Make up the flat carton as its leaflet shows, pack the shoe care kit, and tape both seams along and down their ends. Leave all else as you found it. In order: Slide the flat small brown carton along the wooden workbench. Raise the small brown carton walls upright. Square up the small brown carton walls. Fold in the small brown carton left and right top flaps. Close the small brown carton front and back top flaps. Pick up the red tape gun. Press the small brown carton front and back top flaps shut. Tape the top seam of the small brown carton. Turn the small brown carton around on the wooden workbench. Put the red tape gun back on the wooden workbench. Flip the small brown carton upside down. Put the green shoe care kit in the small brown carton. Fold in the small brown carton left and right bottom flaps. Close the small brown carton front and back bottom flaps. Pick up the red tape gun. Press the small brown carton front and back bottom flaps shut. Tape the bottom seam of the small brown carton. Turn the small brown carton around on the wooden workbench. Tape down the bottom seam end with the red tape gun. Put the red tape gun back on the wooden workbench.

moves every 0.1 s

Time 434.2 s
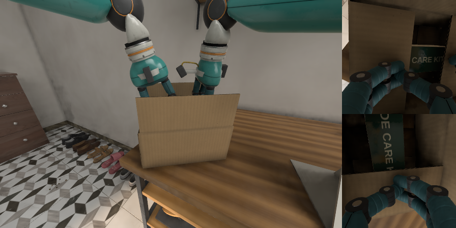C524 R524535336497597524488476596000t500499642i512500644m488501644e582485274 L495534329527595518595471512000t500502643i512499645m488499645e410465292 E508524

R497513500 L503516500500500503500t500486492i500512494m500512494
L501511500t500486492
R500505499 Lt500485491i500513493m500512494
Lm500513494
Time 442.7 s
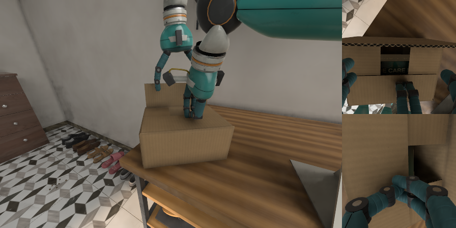C524 R515536327494590543489457590000t500499642i512499644m488500644e586488271 L507514345513599507598486511119t500567645i512431646m488432647e441458296 E508524

L493476517501500488500t500490500i500513500m500512500
L492487524500500488500t500493500i500513500m500512500
L491495529499501489500t500494500i500513500m500512500
L492500531500501491500t500496500i500513500m500512500
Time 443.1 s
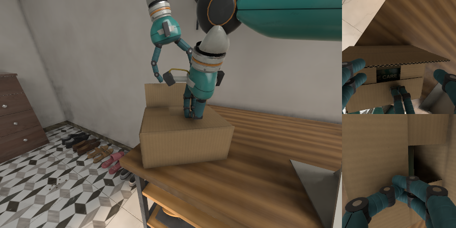C524 R515536327494590543489457590000t500499642i512499644m488500644e586488271 L504509356529595507595470511096t500559646i512446646m488446647e437459296 E508524

L494503529501500494500t500495500i500513500m500512500
L496512518t500493500i500513500m500512500
L498519506t500492500i500513500m500512500
L499522501t500491500i500512500m500512500
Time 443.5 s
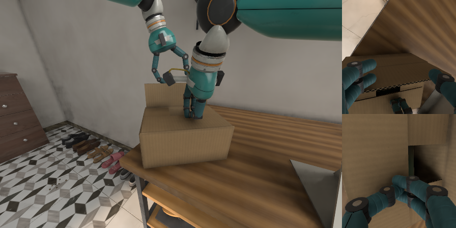C524 R515536327494590543489457590000t500499642i512499644m488500644e586488271 L503514362533594508594466511073t500551646i512462646m488461647e441463297 E508524

L500520501t500490500i500512500m500512500
L501512501t500490500i500512500m500512500
Lt500491500i500510500m500511500
L500501500t500489500i500504500m500505500
